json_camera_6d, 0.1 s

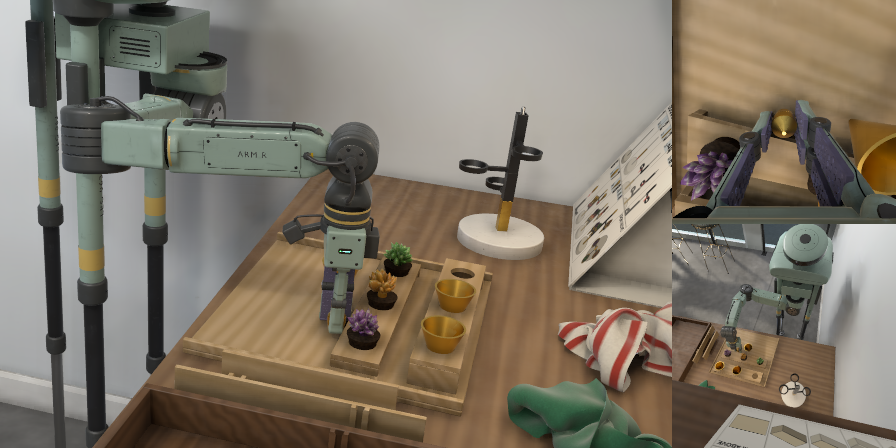R 0 131 1206, -9 92 39, -2 -39 92, 25. Base. Camera 619, 9 -92 -39
{"arm": {"position": [0.000, 0.131, 1.206], "rotation": [-0.995, -0.076, -0.059, -0.024, -0.390, 0.920], "gripper": 0.025}, "base": [0.000, 0.000, 0.000]}

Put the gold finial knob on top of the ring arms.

{"arm": {"position": [0.001, 0.116, 1.200], "rotation": [-0.995, -0.076, -0.058, -0.024, -0.390, 0.920], "gripper": 0.019}, "base": [0.000, 0.000, 0.000]}
